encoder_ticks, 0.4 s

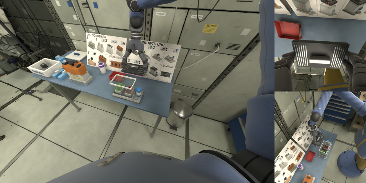R joints 122 20 -115 103 -67 40 -78, 675 4 187, -24 8 -97, -33 -94 1, 150, tips 0 -88 177, 15 84 178, -15 84 178. Torso joints 581. Camera 133 -6 575, 64 -1 -77, -2 -100 0
3438,2272,738,3224,1284,2509,1165,150,0,-88,177,15,84,178,-15,84,178,581

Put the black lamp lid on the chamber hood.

3428,2245,810,3300,1305,2487,1311,135,0,-64,183,15,65,182,-15,65,182,581
